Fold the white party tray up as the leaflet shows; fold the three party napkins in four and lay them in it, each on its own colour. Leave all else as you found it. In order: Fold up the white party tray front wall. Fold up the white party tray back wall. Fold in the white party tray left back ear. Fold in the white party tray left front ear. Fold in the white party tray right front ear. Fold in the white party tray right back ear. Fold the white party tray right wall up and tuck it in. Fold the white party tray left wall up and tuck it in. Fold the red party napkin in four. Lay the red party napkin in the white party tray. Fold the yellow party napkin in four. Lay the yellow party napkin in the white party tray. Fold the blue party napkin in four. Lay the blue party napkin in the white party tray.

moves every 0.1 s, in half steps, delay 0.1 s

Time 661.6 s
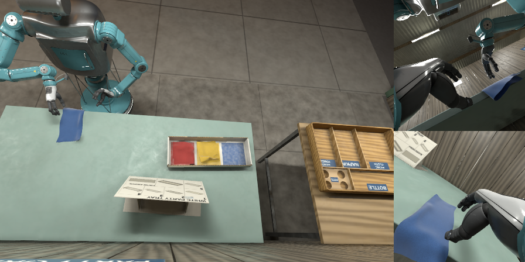C564 R332801418523588458500456410070t515504624i521589625m504589625e249774455 L373821448461492408500600491060t515491624i521416625m504416626e438804517

R474508530468496494500
R474510530468496496500
R474512532468496496500
R476512534466496496500
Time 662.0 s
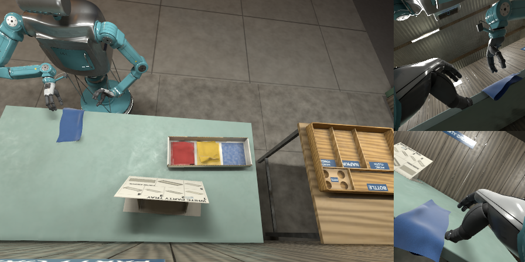C564 R327802424528575440500437422070t515504624i521589625m504589625e241778462 L373821448461492408500600491060t515491624i521416625m504416626e438804517

R480514534466496496500
R484516534466494496500e486518530
R486516534466494496500e490516524
R490516534468496496500e498520522
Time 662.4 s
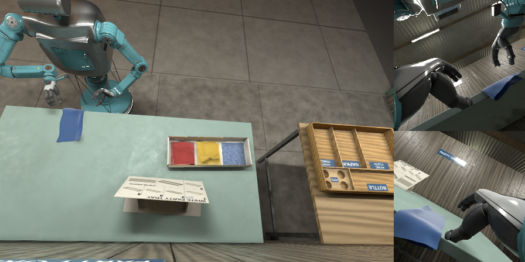C564 R323804431532557424501420440070t515504624i521589625m504589625e237782470 L373821448461492408500600491060t515491624i521416625m504416626e438805517

R494518532468496496500e506522522
R498522530466496496500e512526518
R498526530466498498500e518528514
R500530530466498500500
